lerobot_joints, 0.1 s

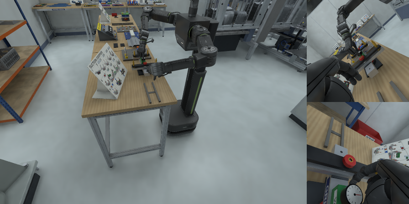R joints 101 38 -117 118 71 -34 30, 446 -28 1015, -3 1 -100, 50 86 0, 13, tips 1 22 105, 25 58 106, 5 38 57, -8 35 52, -18 34 48. L joints 81 77 -90 82 147 -81 -94, 445 355 1070, 0 -34 -94, -1 94 -34, 52, tips 13 -7 105, 20 -71 106, 6 -72 105, -9 -34 55, -18 -33 50. Torso joints 806. Base. Camera 655 1177 1595, -19 -71 -67, -97 24 2
{"right_j1.pos": 100.8, "right_j2.pos": 38.3, "right_j3.pos": -116.9, "right_j4.pos": 117.9, "right_j5.pos": 70.6, "right_j6.pos": -33.6, "right_j7.pos": 30.4, "right_grip.pos": 16, "right_thumb_x.pos": 0.9, "right_thumb_y.pos": 22.0, "right_thumb_z.pos": 104.6, "right_index_x.pos": 24.7, "right_index_y.pos": 57.8, "right_index_z.pos": 105.7, "right_middle_x.pos": 5.3, "right_middle_y.pos": 37.7, "right_middle_z.pos": 57.5, "right_ring_x.pos": -8.1, "right_ring_y.pos": 35.0, "right_ring_z.pos": 51.7, "right_little_x.pos": -18.3, "right_little_y.pos": 34.2, "right_little_z.pos": 47.5, "left_j1.pos": 81.2, "left_j2.pos": 77.0, "left_j3.pos": -90.2, "left_j4.pos": 82.3, "left_j5.pos": 146.9, "left_j6.pos": -80.6, "left_j7.pos": -94.4, "left_grip.pos": 64, "left_thumb_x.pos": 12.6, "left_thumb_y.pos": -7.0, "left_thumb_z.pos": 104.7, "left_index_x.pos": 19.7, "left_index_y.pos": -71.4, "left_index_z.pos": 105.6, "left_middle_x.pos": 5.8, "left_middle_y.pos": -71.7, "left_middle_z.pos": 105.4, "left_ring_x.pos": -8.8, "left_ring_y.pos": -34.2, "left_ring_z.pos": 55.5, "left_little_x.pos": -17.6, "left_little_y.pos": -33.0, "left_little_z.pos": 49.8, "t1.pos": 805.9, "forward.pos": 0.0, "left.pos": 0.0, "turn_left.pos": 0.0}

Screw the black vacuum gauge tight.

{"right_j1.pos": 100.9, "right_j2.pos": 38.4, "right_j3.pos": -117.0, "right_j4.pos": 118.0, "right_j5.pos": 70.5, "right_j6.pos": -33.7, "right_j7.pos": 30.5, "right_grip.pos": 2, "right_thumb_x.pos": 12.9, "right_thumb_y.pos": 28.5, "right_thumb_z.pos": 102.6, "right_index_x.pos": 16.6, "right_index_y.pos": 49.3, "right_index_z.pos": 102.7, "right_middle_x.pos": 5.3, "right_middle_y.pos": 37.7, "right_middle_z.pos": 57.2, "right_ring_x.pos": -8.1, "right_ring_y.pos": 35.0, "right_ring_z.pos": 51.2, "right_little_x.pos": -18.2, "right_little_y.pos": 34.2, "right_little_z.pos": 47.7, "left_j1.pos": 81.2, "left_j2.pos": 77.1, "left_j3.pos": -90.2, "left_j4.pos": 82.5, "left_j5.pos": 146.9, "left_j6.pos": -80.5, "left_j7.pos": -94.4, "left_grip.pos": 65, "left_thumb_x.pos": 12.7, "left_thumb_y.pos": -6.6, "left_thumb_z.pos": 104.7, "left_index_x.pos": 19.7, "left_index_y.pos": -71.6, "left_index_z.pos": 105.6, "left_middle_x.pos": 5.8, "left_middle_y.pos": -71.8, "left_middle_z.pos": 105.4, "left_ring_x.pos": -8.8, "left_ring_y.pos": -34.2, "left_ring_z.pos": 55.5, "left_little_x.pos": -17.4, "left_little_y.pos": -33.0, "left_little_z.pos": 49.8, "t1.pos": 805.9, "forward.pos": -0.1, "left.pos": -0.1, "turn_left.pos": 0.0}
